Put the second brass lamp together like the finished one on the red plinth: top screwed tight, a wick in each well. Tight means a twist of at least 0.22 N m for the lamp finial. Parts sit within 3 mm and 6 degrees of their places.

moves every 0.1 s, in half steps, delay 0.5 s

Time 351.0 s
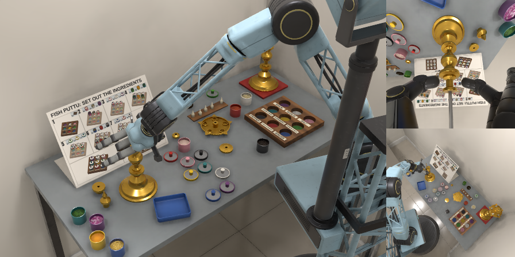C539 R451764548465581546415493448045t500465658i530624657m500533660r470624658e563632522

R405558502491510493500
R409562514493512493500
R412566523493512495500t500500501
R421574530491512495500
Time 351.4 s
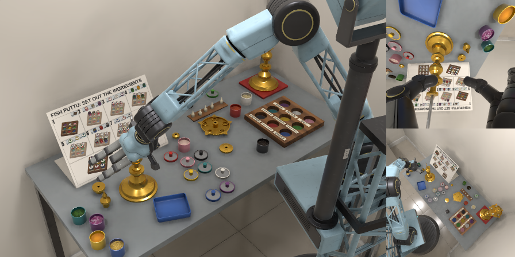C539 R443765533468587539418496443056t500460663i530624657m500539666r470625657e554639524

R435578538489510494500
R451584550489508494500
R466584556487504494500
R484580558487500494500e470572563
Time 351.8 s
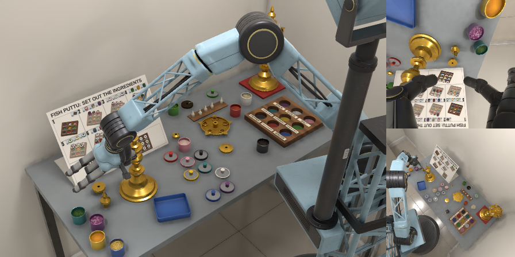C539 R424777534477591536413498450056t500460663i530624657m500539666r470625657e535657528

R497568556489498494500
R506550543490498497500
R509532527492498497500
R506516515
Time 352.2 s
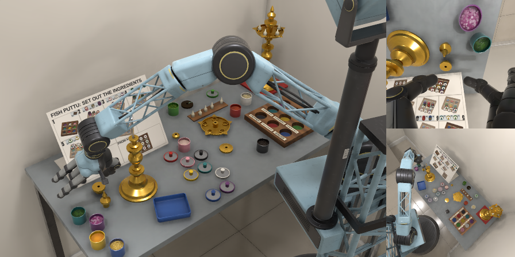C539 R411796543486595529410500456056t500460664i530624657m500539666r470625657e522676535

hold
hold
hold
R500516500
